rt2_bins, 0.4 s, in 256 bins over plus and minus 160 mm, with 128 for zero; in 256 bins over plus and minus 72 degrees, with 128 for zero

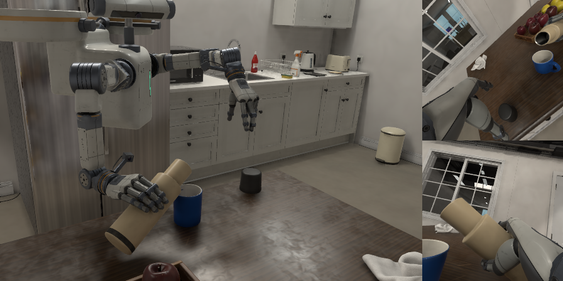R 340 -561 106, 83 -16 -54, 38 -54 75, 54, tips 16 12 124, 21 83 125, 4 81 125, -12 83 121, -27 87 108. L 486 -189 231, 0 0 -100, -62 79 0, 96, tips 15 13 123, 24 -106 124, 7 -107 125, -10 -40 66, -22 -39 60. Camera 585 -1290 539, -16 93 -32, 98 18 4

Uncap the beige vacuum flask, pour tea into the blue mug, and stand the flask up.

0 127 126 122 120 132 128 151 128 128 128 128 128 128 128 128 128 128 128 128 128 128 128 128 128 128 128 128 128 0 128 128 128 128 128 128 128 128 128 128 128 128 128 128 128
